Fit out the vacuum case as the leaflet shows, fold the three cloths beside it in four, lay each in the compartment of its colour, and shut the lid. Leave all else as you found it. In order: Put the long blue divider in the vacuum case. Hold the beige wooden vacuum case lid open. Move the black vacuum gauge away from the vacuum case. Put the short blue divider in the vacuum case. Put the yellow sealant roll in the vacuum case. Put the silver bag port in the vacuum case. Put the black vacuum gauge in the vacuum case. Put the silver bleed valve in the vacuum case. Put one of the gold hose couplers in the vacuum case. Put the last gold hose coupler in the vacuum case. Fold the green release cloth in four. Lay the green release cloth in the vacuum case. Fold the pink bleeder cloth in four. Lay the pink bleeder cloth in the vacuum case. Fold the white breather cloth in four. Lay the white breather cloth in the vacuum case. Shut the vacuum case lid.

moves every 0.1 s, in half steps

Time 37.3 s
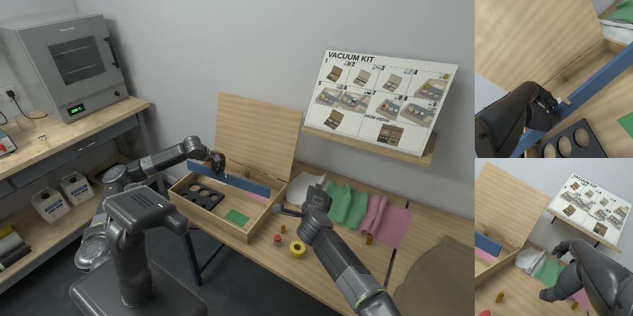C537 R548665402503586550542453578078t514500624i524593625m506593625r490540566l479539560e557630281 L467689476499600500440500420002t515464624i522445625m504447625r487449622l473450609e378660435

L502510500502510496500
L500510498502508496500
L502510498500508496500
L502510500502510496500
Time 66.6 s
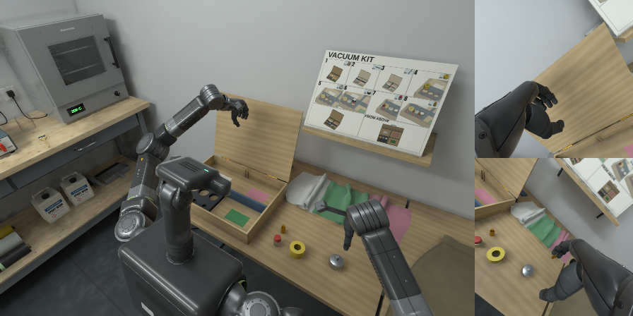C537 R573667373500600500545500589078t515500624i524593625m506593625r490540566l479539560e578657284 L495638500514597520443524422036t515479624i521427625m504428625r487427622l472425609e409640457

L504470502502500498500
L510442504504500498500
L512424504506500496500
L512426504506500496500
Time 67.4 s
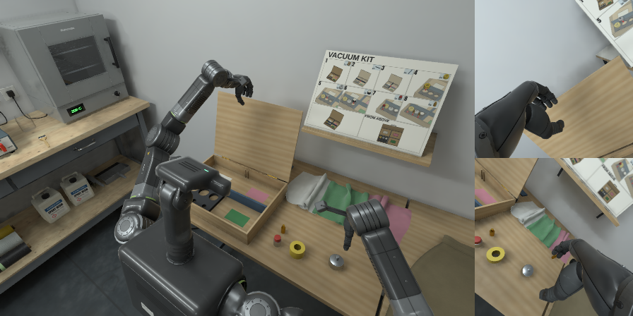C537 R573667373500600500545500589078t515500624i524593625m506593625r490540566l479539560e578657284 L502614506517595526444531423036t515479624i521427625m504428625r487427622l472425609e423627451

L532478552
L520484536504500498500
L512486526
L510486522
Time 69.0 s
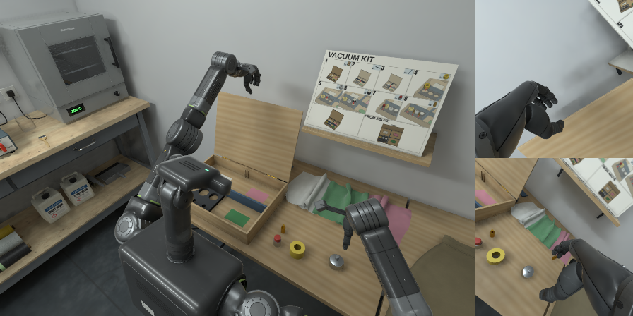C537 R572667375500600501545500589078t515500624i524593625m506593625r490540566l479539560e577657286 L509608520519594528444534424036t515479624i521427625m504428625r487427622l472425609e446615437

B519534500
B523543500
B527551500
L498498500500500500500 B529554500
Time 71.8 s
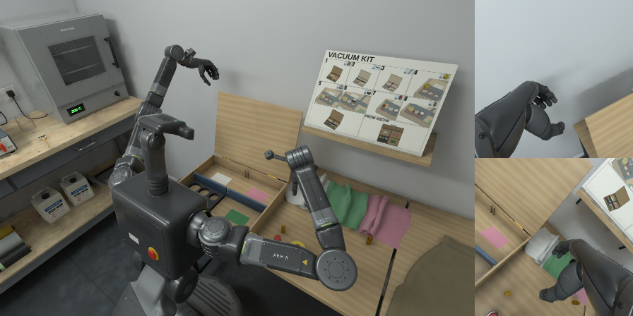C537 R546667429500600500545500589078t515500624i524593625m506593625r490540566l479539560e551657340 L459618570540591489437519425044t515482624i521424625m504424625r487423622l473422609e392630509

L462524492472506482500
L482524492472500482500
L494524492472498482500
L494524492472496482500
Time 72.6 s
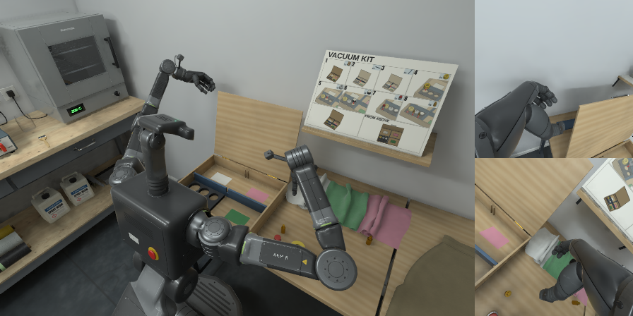C537 R546667429500600500545500589078t515500624i524593625m506593625r490540566l479539560e551657340 L456628566562567458441503419044t515482624i521424625m504424625r487423622l473422609e381646515

L494526490472496480500
L494526490474496480500
L494526490474498482500
L494526492472498482500
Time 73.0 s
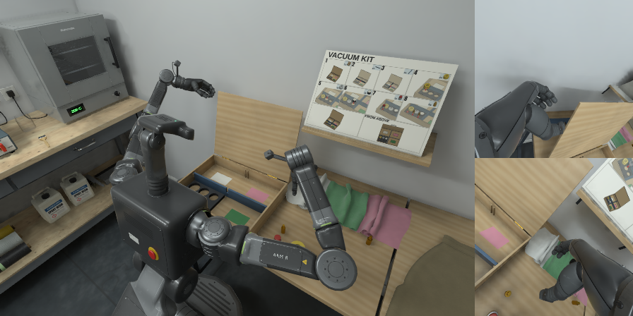C537 R545667429500600500545500589078t515500624i524593625m506593625r490540566l479539560e551657340 L455633564571548448443495418044t515482624i521424625m504424625r487423622l473422609e376657516

L494526490472496482500
L494526490472496482500
L494524490472498482500
L494526490472498480500
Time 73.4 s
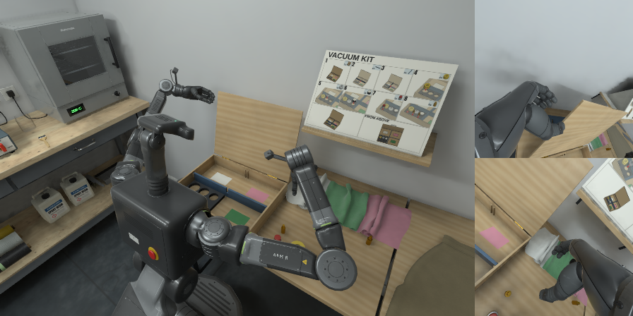C537 R545667429500600500545500589078t515500624i524593625m506593625r490540566l479539560e551657340 L454638562577527442444485419044t515482624i521424625m504424625r487423622l473422609e371667515

L496526490472496480500
L496528490472496482500
L496528488474496482500e470540486
L496524488476498484500
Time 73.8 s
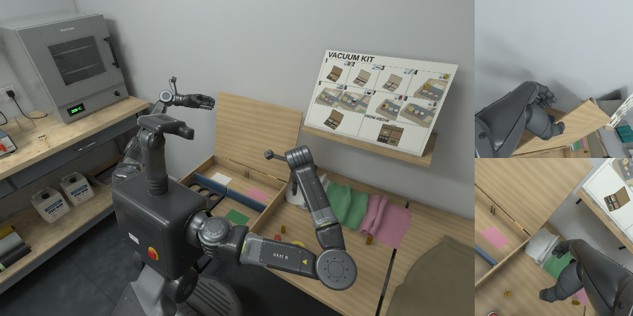C537 R545667429500600500545500589078t515500624i524593625m506593625r490540566l479539560e551657340 L454643561581508441444477420044t515482624i521424625m504424625r487423622l473422609e365677513

L496512494486500490500
hold
L500498498500500500500
hold
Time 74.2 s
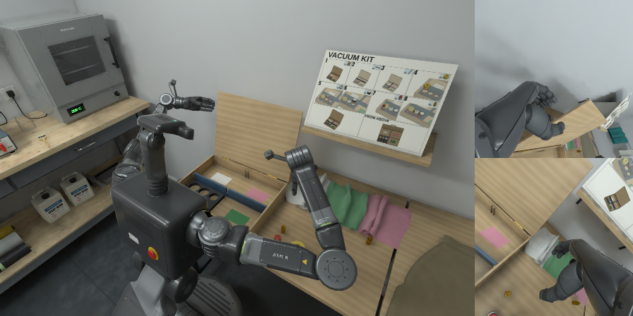C537 R546667429500600500545500589078t515500624i524593625m506593625r490540566l479539560e551657340 L454644560581500441443475422044t515482624i521424625m504424625r487423622l473422609e363679512

L500498498
L508498492
L522500482
L530500476
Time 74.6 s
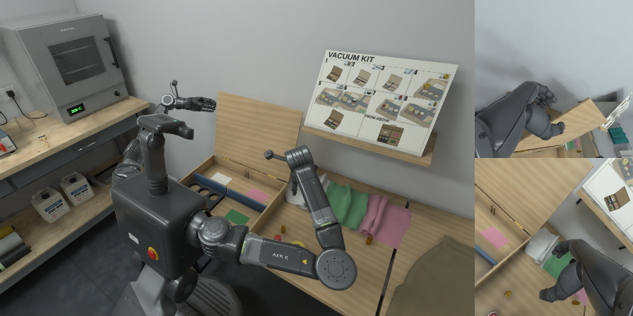C537 R545667429500600500545500589078t515500624i524593625m506593625r490540566l479539560e551657340 L457645558581501441443475422044t515482624i521424625m504424625r487423622l473422609e364680512

L532498476
L530496476
L530496476
L530496476
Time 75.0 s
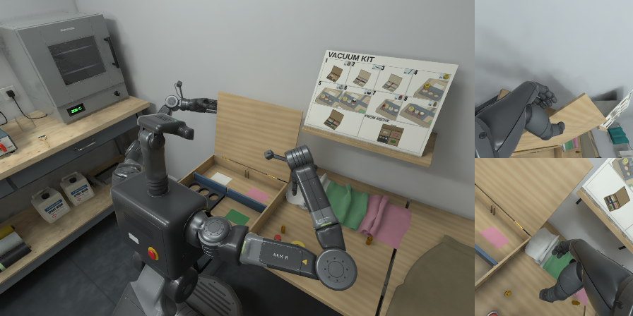C537 R546667429500600500545500589078t515500624i524593625m506593625r490540566l479539560e551657340 L463644553581501441443474422044t515482624i521424625m504424625r487423622l473422609e365681512

L530498476
L522498482
L508498490
hold
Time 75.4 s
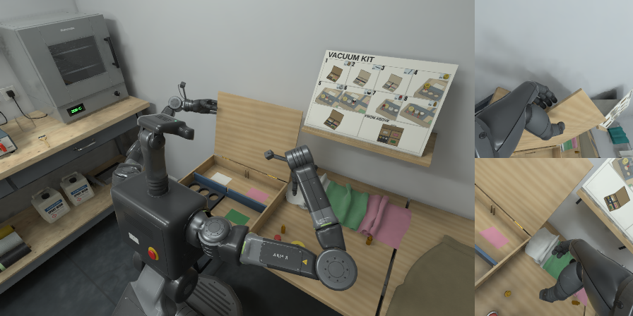C537 R546667429500600500545500589078t515500624i524593625m506593625r490540566l479539560e551657340 L467645550581501441443474422044t515482624i521424625m504424625r487423622l473422609e367682512

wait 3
Lt500498500i500501500m500501500r500501500l500501500
Lt500494500i500505500m500505500r500505500l500504500
Ll500505500
Li500505500m500505500r500505500l500505500
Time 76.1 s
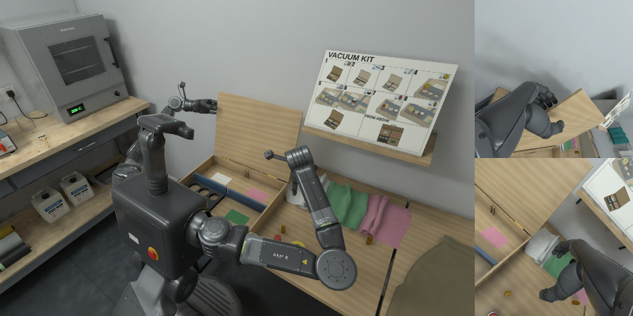C537 R546667429500600500545500589078t515500624i524593625m506593625r490540566l479539560e551657340 L467644550581501441443474422036t515478624i521428625m504427625r487427622l473425609e367682512

Lt500496500i500505500m500505500r500505500l500505500
Li500505500m500505500r500505500l500505500
Lt500497500i500505500m500505500r500505500l500505500
Lt500496500i500505500m500505500r500505500l500505500
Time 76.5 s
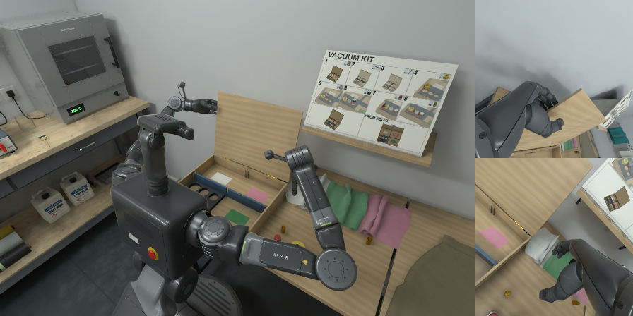C537 R546667429500600500545500589078t515500624i524593625m506593625r490540566l479539560e551657340 L467644550581501441443474422026t515475624i521434625m504433625r487433622l473431609e367682512

Li500505500m500505500r500505500l500505500
Lt500496500i500505500m500505500r500505500l500505500
Lt500496500i500505500m500505500r500505500l500505500
Lt500496500i500505500m500505500r500506500l500505500
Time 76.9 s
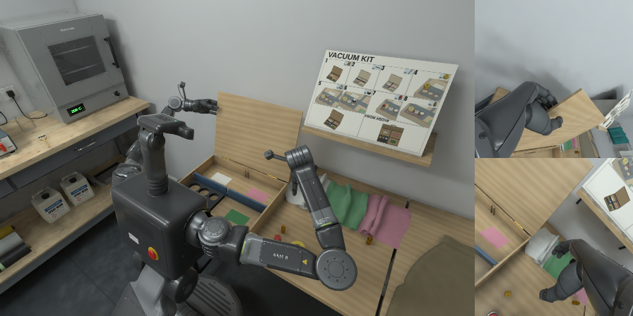C537 R546667429500600500545500589078t515500624i524593625m506593625r490540566l479539560e551657340 L467644550581501441443474422016t516470624i521439626m504439626r487439622l473437609e367682512

Lt499496500i500506500m500505500r500506500l500505500
Lt499496500i500500499m500500499r500506500l500505500
Lt500496500i500498500r500501500l500505500
Lt500495500i500497500m500498500l500505500
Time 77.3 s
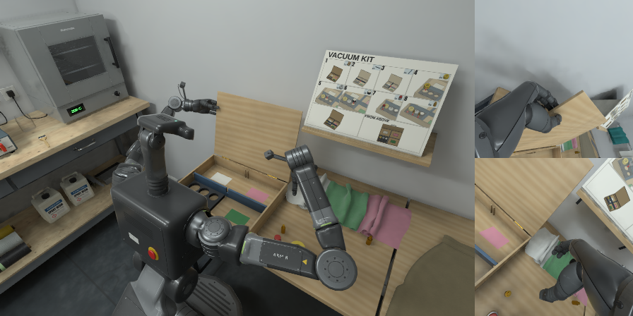C537 R546667429500600500545500589078t515500624i524593625m506593625r490540566l479539560e551657340 L467644550581501441443475422009t515466624i521442625m504441625r487444622l473443609e367682512

Lt500495500l500504500
Lt500495500m500499500l500501500
Lt500498499i500502499m500501499r501502499l500499499
Lt502485494i500509497m500504498r501503499
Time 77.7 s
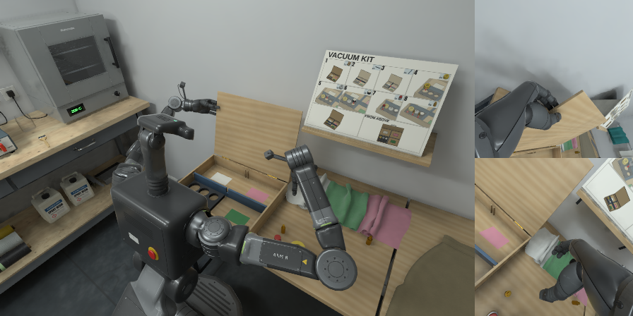C537 R546667429500600500545500589078t515500624i524593625m506593625r490540566l479539560e551657340 L467644550581501441443475422006t515462625i521441625m504440625r487443622l472444610e367682512

Lt503475488i499514495m500507498r501505498l500501499
Lt504470485i499516494m501508497
Lr501506498l501502499
Li500516493l501503499
Lm500507497
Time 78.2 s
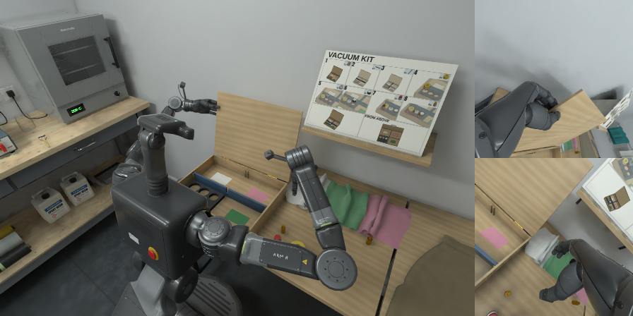C537 R546667429500600500545500589078t515500624i524593625m506593625r490540566l479539560e551657340 L467645550581501441443475422000t516459623i521444625m505443624r488443622l473443609e367682512

Ll500502500
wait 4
L498494498
hold
L496494498
Ll501503499
hold
hold
L494494494502500498500
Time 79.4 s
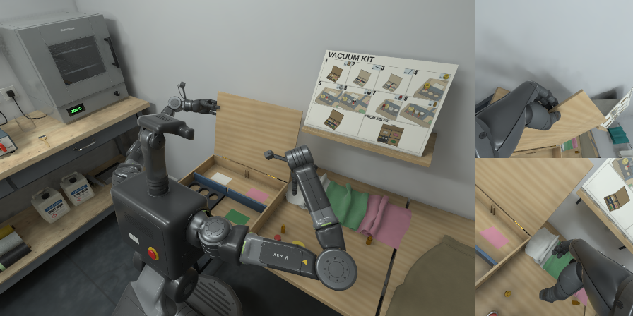C537 R546667429500600500545500589078t515500624i524593625m506593625r490540566l479539560e551657340 L467645550581501441443475422000t516459623i522444625m504443624r488443622l473444609e367682512

L490492488504500496500
L486490482506500494500
L482490476508500494500
L478488470512500492500
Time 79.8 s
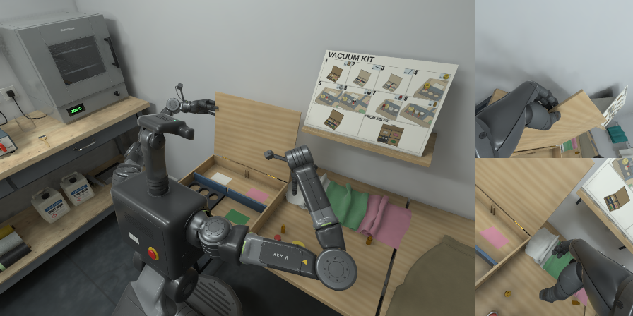C537 R546667429500600500545500589078t515500624i524593625m506593625r490540566l479539560e551657340 L465644547581500441442481421000t515459623i522444625m504443624r488444622l473444609e363684510

L474488466514500490500
L472488462516500488500
L468488456518500486500
L464490452520500486500e454520474
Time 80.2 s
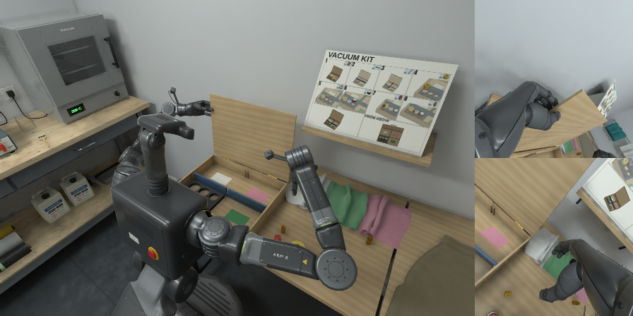C537 R546667429500600500545500589078t515500624i524593625m506593625r490540566l479539560e551657340 L460642540581501442442495419000t515459623i522444625m504444624r488444622l472444609e356688507

L462494448522500484500e452522470
L460496446524500484500
L460498446524502484500
L462502448522502484500
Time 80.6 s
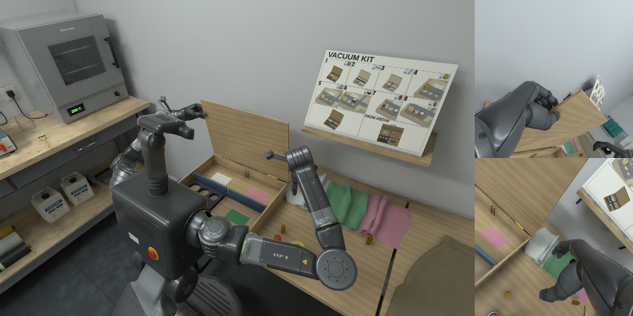C537 R546667429500600500545500589078t515500624i524593625m506593625r490540566l479539560e551657340 L452643529581501442442516420000t514459623i522444625m504444624r488444622l472444609e346693500

L466504452518500484500
L472504460516500488500
L478502470512502492500t506471485l502502499
L486500482508502496500
